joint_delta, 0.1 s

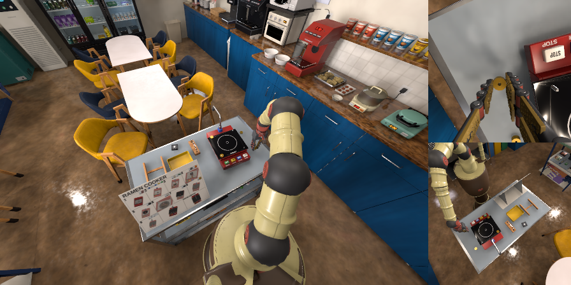R joints 33 39 35 69 -1 36 -24, 579 -351 67, 0 0 -100, 15 99 -1, 24. Torso joints 380. Base. Head -19 53. Camera 50 161 1014, 57 -19 -80, -33 -95 0

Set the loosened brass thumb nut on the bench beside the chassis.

R501523504488502485621491
